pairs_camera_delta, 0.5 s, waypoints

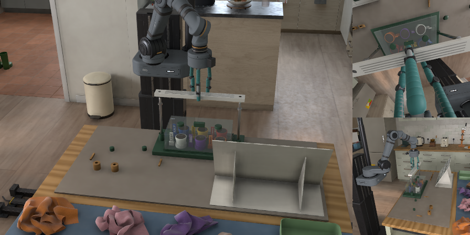R 102 -101 1977, 2 88 48, -94 18 -28, 57. Base. Camera 1141, -2 -88 -48

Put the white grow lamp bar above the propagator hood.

position x=+0 y=+2 z=+1 rotation rx=-0.1 ry=+0.0 rz=+0.0 grip=-9 | base forward=+0 left=+0 turn_left=+0.0
